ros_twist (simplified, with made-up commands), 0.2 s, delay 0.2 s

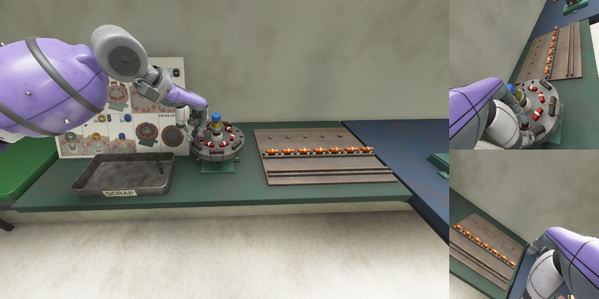R 391 -431 315, 0 0 -100, 100 0 0, 72, tips 15 -12 123, 15 106 124, 6 43 74, -10 40 66. L 560 56 125, 0 1 -100, -62 79 1, 5, tips 15 -32 124, 15 -61 125, 6 -44 74, -10 -40 66. Base. Head -3 41. Camera 202 -4 384, 75 -3 -66, -4 -100 0

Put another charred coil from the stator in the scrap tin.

right_twist: {linear: {x: 0.000, y: 0.000, z: 0.000}, angular: {x: 0.00, y: 0.00, z: 0.00}}
right_gripper: {position: 0.072}
right_thumb: {thumb_x: 0.000, thumb_y: 0.000, thumb_z: 0.000}
right_index: {index_x: 0.000, index_y: 0.000, index_z: 0.000}
right_middle: {middle_x: 0.000, middle_y: 0.000, middle_z: 0.000}
right_ring: {ring_x: 0.000, ring_y: 0.000, ring_z: 0.000}
left_twist: {linear: {x: 0.000, y: 0.000, z: 0.000}, angular: {x: 0.00, y: 0.00, z: 0.00}}
left_gripper: {position: 0.006}
left_thumb: {thumb_x: 0.000, thumb_y: 0.000, thumb_z: 0.000}
left_index: {index_x: 0.000, index_y: 0.000, index_z: 0.000}
left_middle: {middle_x: 0.000, middle_y: 0.000, middle_z: 0.000}
left_ring: {ring_x: 0.000, ring_y: 0.000, ring_z: 0.000}
cmd_vel: {linear: {x: 0.000, y: 0.000}, angular: {z: 0.00}}
head: {pan: 0.00, tilt: 0.00}
